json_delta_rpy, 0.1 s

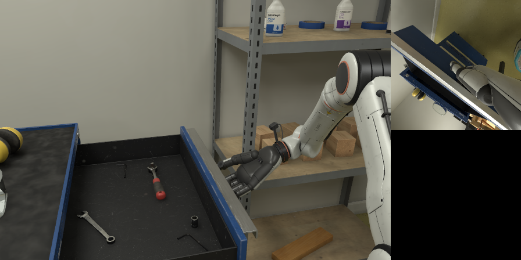R 560 -325 127, 66 68 34, 27 21 -94, 0, tips 92 135 113, 32 114 148, 7 121 158, -19 112 150, -45 97 129. Camera 148 454 606, 47 -78 -40, -86 -52 0

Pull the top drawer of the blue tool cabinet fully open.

{"arm": {"position": {"x": 0.0, "y": -0.2, "z": -2.2}, "index": {"index_x": 0.8, "index_y": 0.1, "index_z": 1.0}}}
